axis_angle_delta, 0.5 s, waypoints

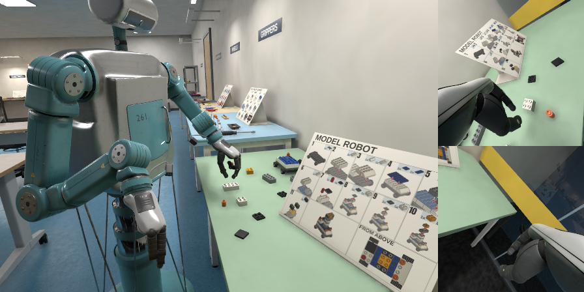R 345 -328 102, 0 0 -100, 71 -70 0, 15, tips 15 26 124, 15 68 125, 7 44 74. L 366 129 102, 0 1 -100, -100 5 0, 5, tips 16 -32 122, 16 -61 123, 6 -43 72. Base. Camera 629 -700 458, -33 91 -27, 94 33 -4

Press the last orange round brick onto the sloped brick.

right position: 0.1 0.0 0.0; rotation: -0.99 0.15 -0.07 0.1; gripper: 1.4; thumb: 0.0 0.0 0.0; index: 0.0 0.0 0.0; middle: 0.0 0.0 0.0
left position: -0.9 -4.6 -4.8; rotation: -0.02 0.00 -1.00 11.7; gripper: 1.9; thumb: -0.1 1.0 0.2; index: -0.1 -1.0 0.3; middle: 0.0 0.0 0.3
base: 0.0 0.0 0.0
